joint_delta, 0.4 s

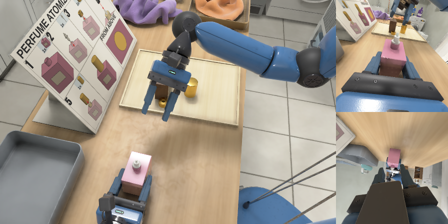R joints -2 15 89 49 -92 83, 550 -30 121, 11 76 -64, -94 -13 -31, 45. L joints 15 27 40 72 -95 65, 551 121 44, 5 -97 -24, -100 -5 0, 56. Torso joints 758. Base. Camera 423 382 703, 13 -58 -80, -96 -29 5

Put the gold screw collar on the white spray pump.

R485526508340428515500 L500500499500500499494 B500500500
